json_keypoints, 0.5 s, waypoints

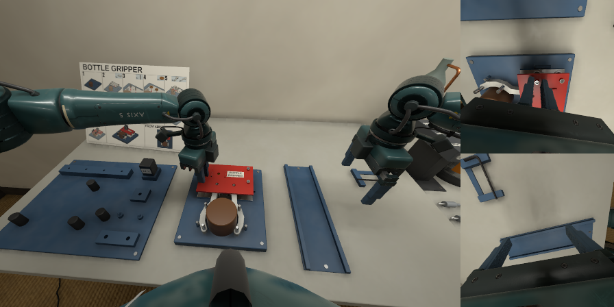R 401 -310 937, 0 0 -100, -100 9 0, 110. L 448 77 894, 0 0 -100, 95 -32 0, 15. Base. Head 0 42. Camera 113 0 1279, 74 0 -67, 0 -100 0
{"right": {"points": [400.7, -310.2, 1057.0, 465.2, -316.1, 936.9, 335.8, -304.2, 937.1]}, "left": {"points": [448.2, 76.4, 1014.4, 464.7, 71.3, 894.4, 431.9, 82.5, 894.4]}, "base": [0.0, 0.0, 0.000], "head": [0.001, 0.733]}

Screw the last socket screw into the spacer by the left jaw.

{"right": {"points": [400.7, -310.3, 1056.7, 465.2, -316.2, 936.6, 335.7, -304.3, 936.9]}, "left": {"points": [447.6, 76.8, 1013.9, 458.9, 90.0, 894.0, 436.6, 63.6, 893.9]}, "head": [-0.002, 0.733]}
